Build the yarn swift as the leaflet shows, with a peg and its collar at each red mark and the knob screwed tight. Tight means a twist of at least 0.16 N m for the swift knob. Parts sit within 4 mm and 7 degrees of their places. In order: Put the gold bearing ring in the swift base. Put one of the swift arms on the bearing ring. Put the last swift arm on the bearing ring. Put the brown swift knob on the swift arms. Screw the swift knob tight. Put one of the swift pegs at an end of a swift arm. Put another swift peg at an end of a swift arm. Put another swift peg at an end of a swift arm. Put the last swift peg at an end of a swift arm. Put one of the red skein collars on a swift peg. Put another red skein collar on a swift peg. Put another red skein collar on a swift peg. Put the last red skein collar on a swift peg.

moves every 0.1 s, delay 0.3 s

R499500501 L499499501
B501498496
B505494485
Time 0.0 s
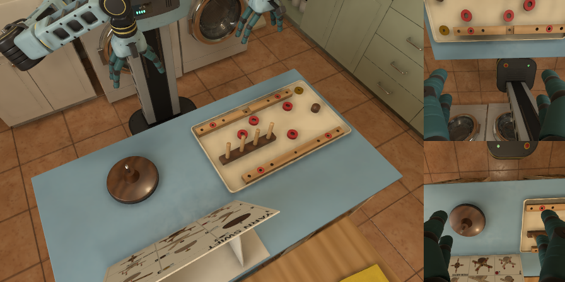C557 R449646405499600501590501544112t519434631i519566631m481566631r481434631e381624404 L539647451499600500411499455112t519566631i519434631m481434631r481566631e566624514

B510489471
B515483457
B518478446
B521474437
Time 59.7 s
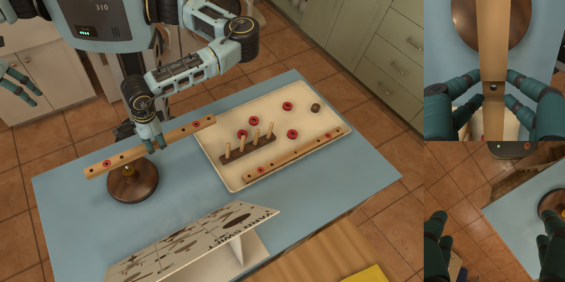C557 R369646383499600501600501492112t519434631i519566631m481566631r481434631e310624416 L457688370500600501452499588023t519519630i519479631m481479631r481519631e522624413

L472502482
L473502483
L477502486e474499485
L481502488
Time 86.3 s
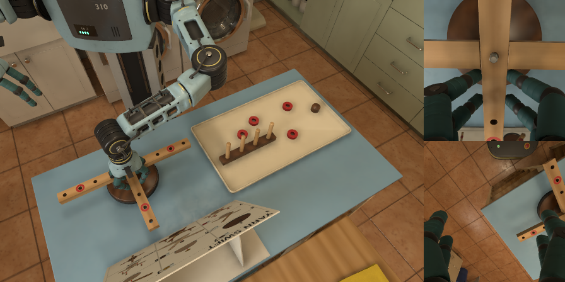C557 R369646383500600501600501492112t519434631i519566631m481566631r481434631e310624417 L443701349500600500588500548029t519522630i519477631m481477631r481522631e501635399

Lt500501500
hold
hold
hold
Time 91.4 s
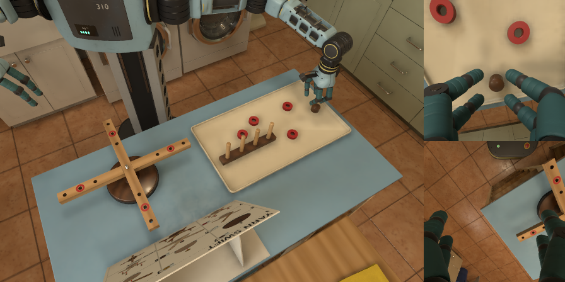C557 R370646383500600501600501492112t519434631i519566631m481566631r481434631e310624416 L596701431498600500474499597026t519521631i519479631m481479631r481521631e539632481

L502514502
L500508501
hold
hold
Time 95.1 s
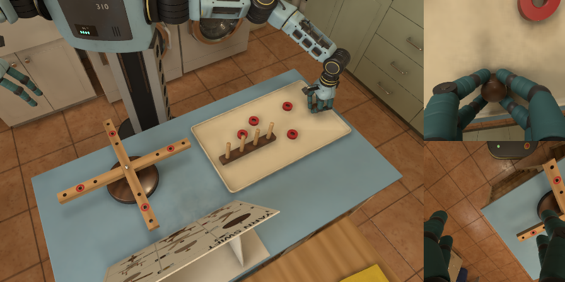C557 R370646383499600501600501492112t519434631i519566631m481566631r481434631e310624416 L602718434500600501471499596005t519508632i519487632m481485632r481513631e541636471

Lt499492495i500517492m500517492r500483492
Lt499494497i500513494m500513494r500486494
hold
hold
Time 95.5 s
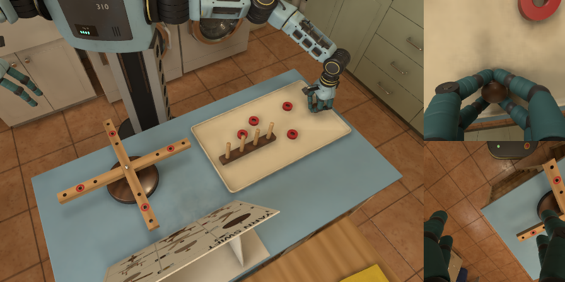C557 R370646383499600501600501492112t519434631i519566631m481566631r481434631e310624416 L602718434500600501471499596000t520506630i519492630m481489631r481511631e541636471

hold
L499497501
L499494502
L499491502
L499488502
L499486501
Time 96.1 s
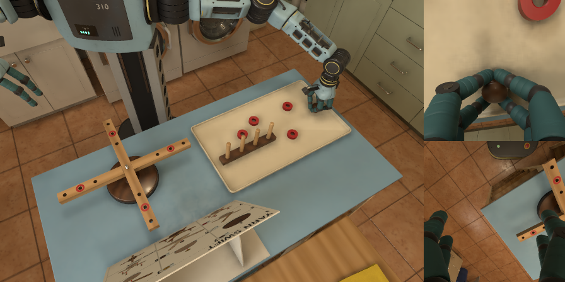C557 R370646383499600501600501492112t519434631i519566631m481566631r481434631e310624416 L602718434500600501471499596000t520506630i519492630m481489631r481511631e541636471

L499486501e500501504
L499488500
L499491500
hold
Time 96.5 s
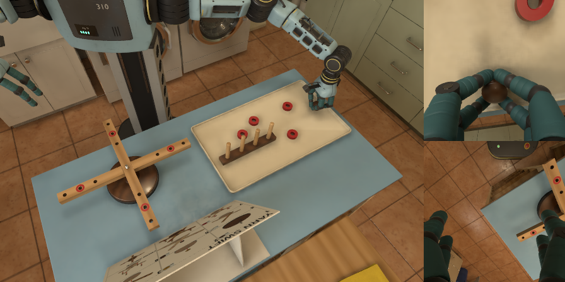C557 R370646383499600501600501492112t519434631i519566631m481566631r481434631e310624416 L602715434500600501471499596000t520506630i519492630m481489631r481511631e540635473

L499497501
hold
hold
L497496501
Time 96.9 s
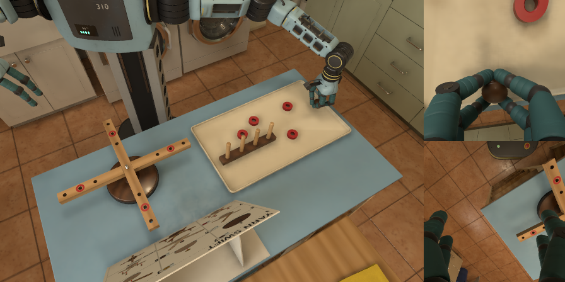C557 R370646383499600501600501492112t519434631i519566631m481566631r481434631e310624416 L602712434500600501471499596000t520506630i519492630m481489631r481511631e540635474

L496493500
L492487498500499500500
L488482497
L485476496500498501500
L482472495t499493497i500513494m500513494
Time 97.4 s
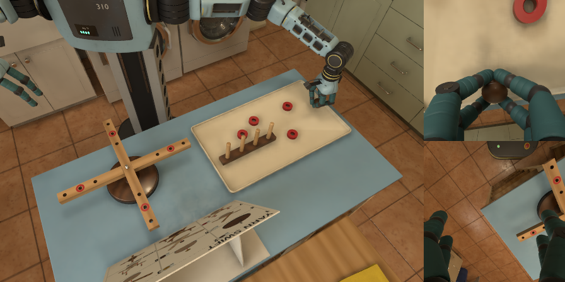C557 R370646383499600501600501492112t519434631i519566631m481566631r481434631e310624416 L602711433500600501471499596000t520506630i519492630m481489631r481511631e540635475

L479469495500498500500t499492496i500515492m500515493r500483492
L476469493500497500500t499491496i500517491m500517492r500482491
L470471490500496500500t499490495i500518490m500518491r500481490
L464475488500495501500i500518491
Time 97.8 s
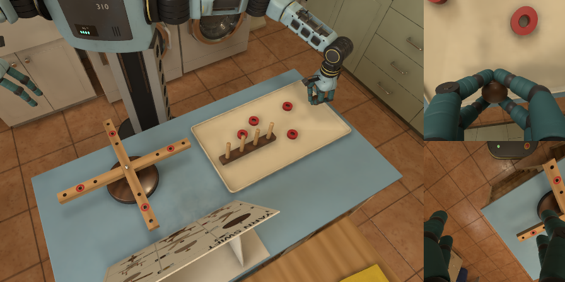C557 R370646383499600501600501492112t519434631i519566631m481566631r481434631e310624416 L598704432500600501469499595000t520506630i519492630m481489631r481511631e539633479

L457479485500494501500r500481491e494500515
L452482483500493501500
L448484482500492501500
L447485482500491501500
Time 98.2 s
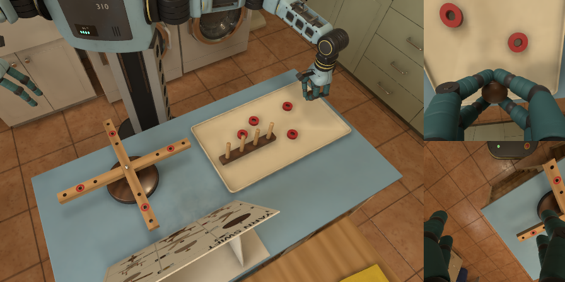C557 R370646383499600501600501492112t519434631i519566631m481566631r481434631e310624416 L588695428500600501465499594000t520506629i519493630m481490630r481510631e537631486

L446486481500491501500
L446487482500491501500
L446488481499491501500
L446490481499490501500e501502497
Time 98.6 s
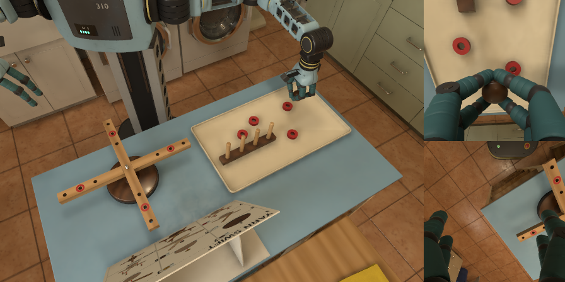C557 R370646383499600501600501492112t519434631i519566631m481566631r481434631e310624416 L572690423500600501457499590000t520505629i519493630m481490630r481511631e535630490

L446492479500489501500
L446495478500488501500
L447497477500487501500
L447498477500486501500
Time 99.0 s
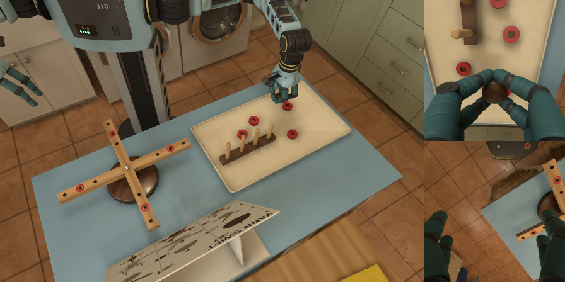C557 R370646383499600501600501492112t519434631i519566631m481566631r481434631e310624416 L555686416500600500448500585000t520505629i519493630m481490630r481511631e535630490

L448498476499485501500
L448498475499485501500e510501471
L447499475499485501500e510501467
L446500474500485501500e510501462
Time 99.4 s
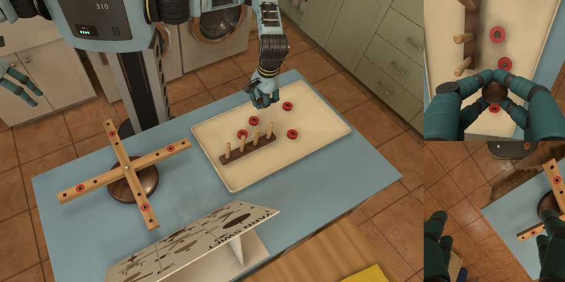C557 R370646383499600501600501492112t519434631i519566631m481566631r481434631e310624416 L541685410500600501437500578000t520505629i519493630m481490630r481511631e537630486

L446499475500485501500e508500459
L447499475500485501500e506499456
L448499476499485501500e504499454
L449500475499485501500e502500451
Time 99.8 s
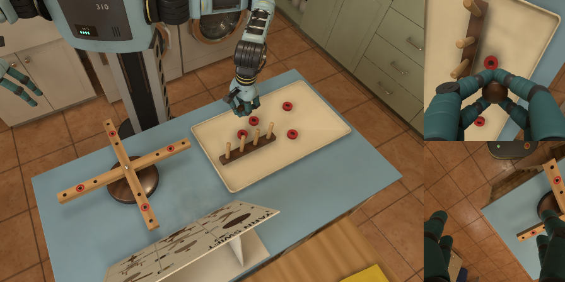C557 R370646383499600501600501492112t519434631i519566631m481566631r481434631e310624416 L524685401500600500425500566000t520505629i519493630m481490630r481511631e540630476

L448500476499486501500
L447500476500486501500
L446499476500485501500
L446499475500485500500
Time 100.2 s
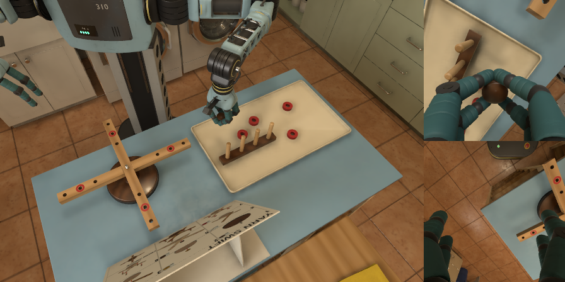C557 R370646383499600501600501492112t519434631i519566631m481566631r481434631e310624416 L506685392500600500414500551000t520505629i519493630m481490630r481511631e541630458

L447499474499485500500
Re500500500 L448499474499485500500e480497445
L448499474499485501500
L448499475499485501500
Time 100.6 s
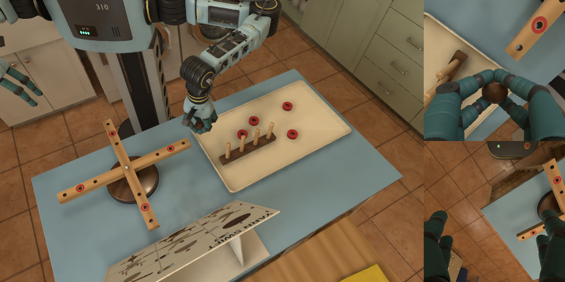C557 R370646383499600501600501492112t519434631i519566631m481566631r481434631e310624416 L491685385499600501408499539000t520505629i519493630m481490630r481511631e539630444

L448499475499486500500
L448499476499486500500
L451499478499487500500
L454499479499487501500
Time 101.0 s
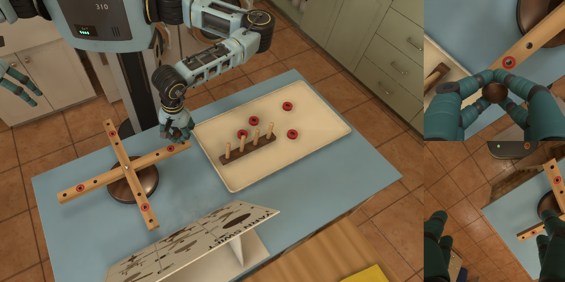C557 R370646383499600501600501492112t519434631i519566631m481566631r481434631e310624416 L475685376499600501403499523000t520505629i519493630m481490630r481511631e532629426

L458501481499489501500e467499468
L461503481499490501500e467499471
L464504482499492500500e468500475
L466504483499492500500e469501477
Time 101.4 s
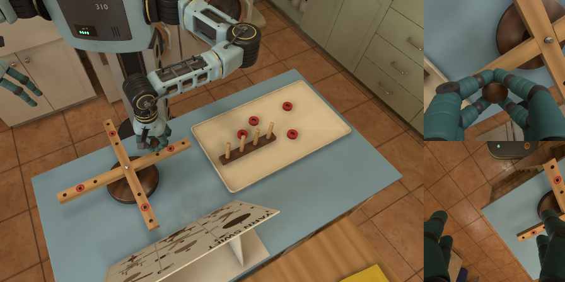C557 R369646383499600501600501492112t519434631i519566631m481566631r481434631e310624416 L459685368500600501400500508000t520505629i519493630m481490630r481511631e521629412

L469504484499493500500e471502481
L472504486499494501500e474502484
L477505489499496501500e478502488
L483507492499497501500
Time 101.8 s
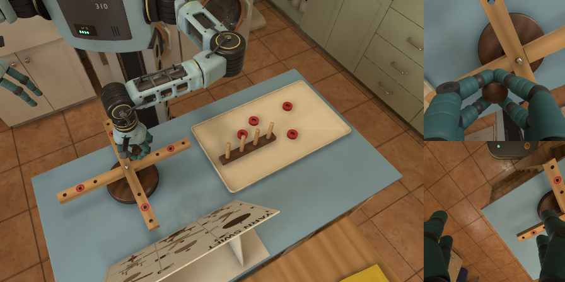C557 R369646383499600501600501492112t519434631i519566631m481566631r481434631e310624416 L447686362500600500400500498000t520505629i519493630m481490630r481511631e511629404

L489508495499498500500
L494508498t499495498i500512494m500512495r500487494
L498506499
L500504500
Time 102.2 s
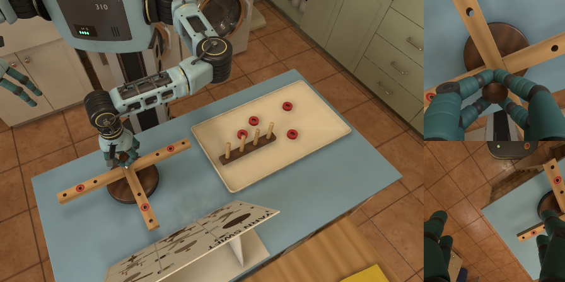C557 R369646383500600501600501492112t519434631i519566631m481566631r481434631e310624416 L438688358499600500400499492000t520505629i519493630m481490630r481511631e502630399

hold
hold
hold
hold
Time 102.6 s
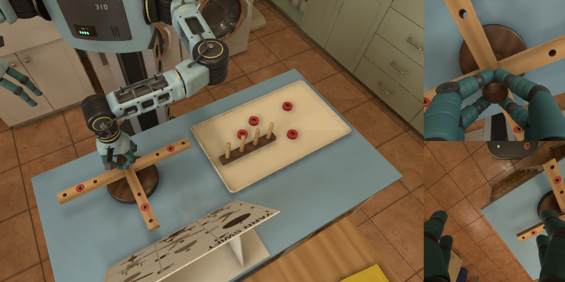C557 R369646383500600501600501492112t519434631i519566631m481566631r481434631e310624416 L437690357500600500400500491000t520505629i519493630m481490630r481511631e502631399

hold
L501500502
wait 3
L501500501
L501501501
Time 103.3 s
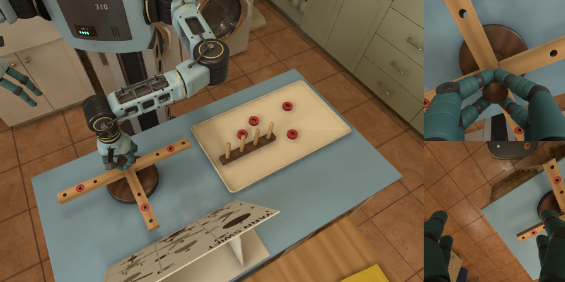C557 R369646383500600501600501492112t519434631i519566631m481566631r481434631e310624416 L437691357499600499400499491000t520505629i519493630m481490630r481511631e502631399

L502502501
L502503502
L502504502
L502505502
L501506501
L500506501
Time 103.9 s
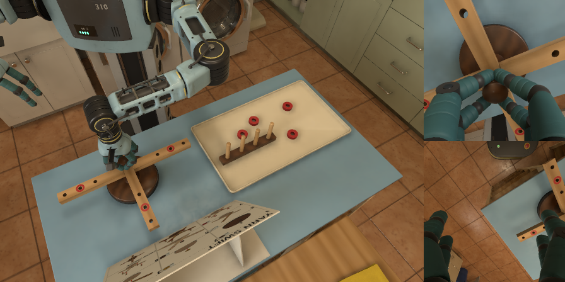C557 R369646383500600501600501492112t519434631i519566631m481566631r481434631e310624416 L438691357499600499400499491000t520505629i519493630m481490630r481511631e502631399

L500506501
L500505501
L500504501
L500503501
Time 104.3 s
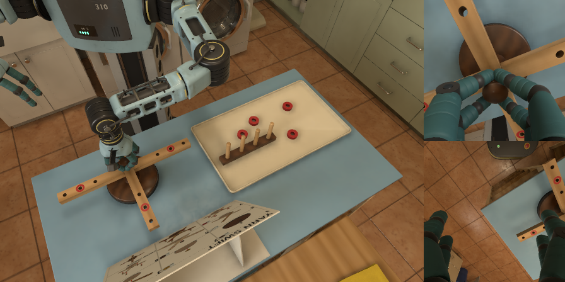C557 R369646383500600501600501492112t519434631i519566631m481566631r481434631e310624416 L438693358500600500400499491000t520505629i519493630m481490630r481511631e502632399

hold
hold
hold
hold
